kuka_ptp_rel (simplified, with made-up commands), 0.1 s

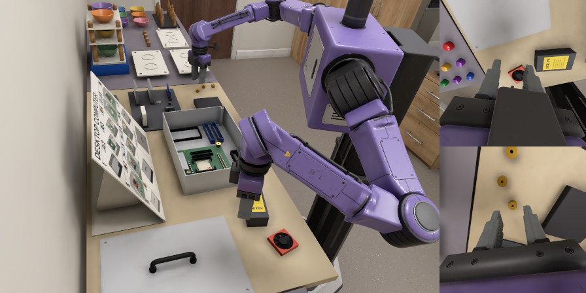R joints 83 64 79 91 -68 -87 -1, 518 -371 67, 0 0 -100, -81 59 0, 36. L joints 138 130 51 140 -50 -146 71, 280 420 170, 0 0 -100, -7 -100 0, 40. Torso joints 785. Base. Camera 328 928 740, 4 -78 -62, -99 -11 8

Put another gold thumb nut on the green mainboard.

R: PTP_REL {A1 -0.59, A2 -0.36, A3 -0.18, A4 -0.44, A5 -0.55, A6 0.91, A7 -0.35}
L: PTP_REL {A1 -0.03, A2 0.03, A3 0.05, A4 0.04, A5 0.03, A6 -0.02, A7 0.01}
